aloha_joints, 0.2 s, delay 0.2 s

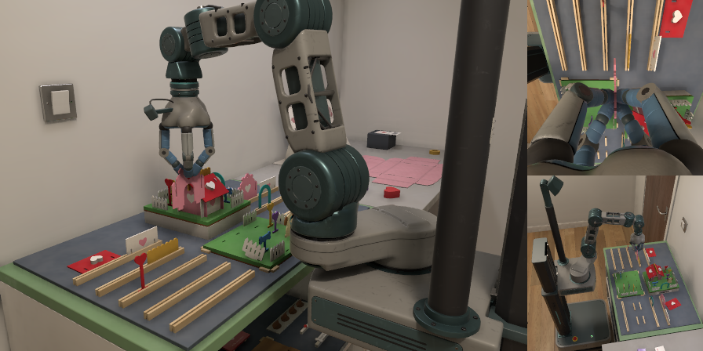R joints -57 66 7 97 -2 75 38, 504 88 223, 1 1 -100, 71 -71 0, 4, tips 0 -12 156, 12 0 156, 0 12 157, -11 0 156. Torso joints 596. Base. Camera -152 761 470, 54 -80 -27, -83 -56 0
[-0.988, 1.145, 0.129, 1.699, -0.033, 1.308, 0.660, 0.03, 0.000, -0.012, 0.156, 0.012, 0.000, 0.156, 0.000, 0.012, 0.157, -0.011, 0.000, 0.156, 0.596, 0.000, 0.000, 0.000]

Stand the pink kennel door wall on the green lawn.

[-0.920, 1.369, -0.008, 1.995, 0.002, 1.159, 0.335, 0.00, 0.000, -0.001, 0.150, -0.007, 0.000, 0.145, 0.000, -0.007, 0.146, 0.008, 0.000, 0.145, 0.596, 0.000, 0.000, 0.000]
